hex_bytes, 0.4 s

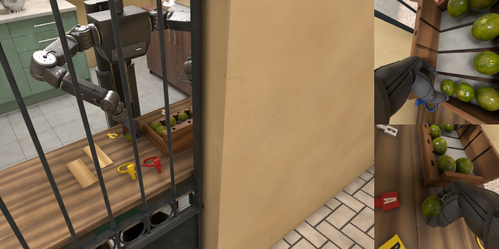R -272 813 1083, -21 97 10, 97 22 -7, 29, tips 13 11 105, 13 68 105, 5 37 53, -9 34 48, -18 34 43. L 44 749 1172, 29 94 17, 6 -20 98, 31, tips 13 -10 105, 13 -69 105, 5 -36 63, -8 -34 55, -18 -33 50. Base. Camera 841, -2 57 82, 100 3 0

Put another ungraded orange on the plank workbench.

8057FC7F0800800800D297FC7D580D7F48298128008008007FC8117F97FC80D8008017FA83E8008008009E3800800800800800800800800800800800800800800800800800800
